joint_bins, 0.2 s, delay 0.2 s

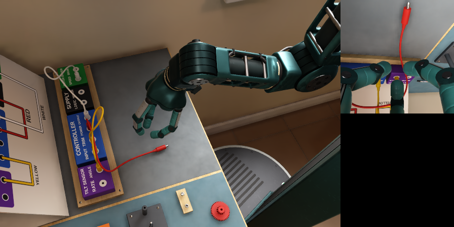R joints -60 -3 114 -23 -94 -77, 264 312 102, -2 50 -86, -76 56 34, 20, tips 0 -18 153, 16 9 152, -16 9 152. Torso joints 774. Base. Camera -5 544 757, 35 -39 -85, -68 -73 6

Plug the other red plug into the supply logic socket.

115 141 113 119 126 69 35 128 128 128 128 128 128 128 128 128 128 128 128 128
